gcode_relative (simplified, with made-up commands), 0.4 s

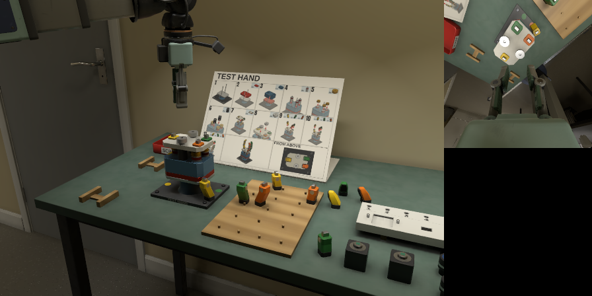R 546 -342 259, 1 5 -100, -72 -69 -4, 35. Base. Camera -176 -850 456, 82 45 -35, 47 -88 -2

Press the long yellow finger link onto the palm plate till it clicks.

G91 G1 X-10.5 Y-51.0 Z-1.7 A0.7 B-5.7 C39.3 S35.2
